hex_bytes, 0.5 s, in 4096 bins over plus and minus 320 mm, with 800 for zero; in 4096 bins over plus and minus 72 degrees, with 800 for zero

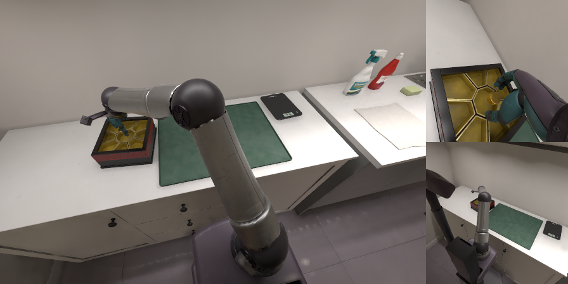R -394 526 502, 0 100 2, -73 -1 68, 59, tips 15 10 125, 24 84 125, 7 85 125, -10 42 61, -22 41 55. Base. Camera 652, 0 77 63, 100 0 0

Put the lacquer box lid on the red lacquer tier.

7F67F97538008008005FB8008008008008008008008008008007F681B7FC802806800800800
